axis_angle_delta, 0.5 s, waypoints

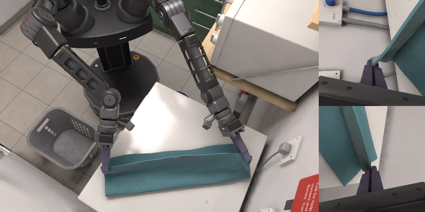R 800 -130 915, 74 -31 -60, 60 -9 79, 3. L 912 373 964, 92 23 -31, -33 4 -94, 3. Camera 1028 4 1810, -42 13 -90, 27 96 1

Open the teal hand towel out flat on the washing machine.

right position: -0.6 0.1 -1.4; rotation: 0.01 1.00 0.04 1.5; gripper: 0.1
left position: -1.0 0.4 -4.9; rotation: 0.27 0.93 0.24 6.8; gripper: 0.0
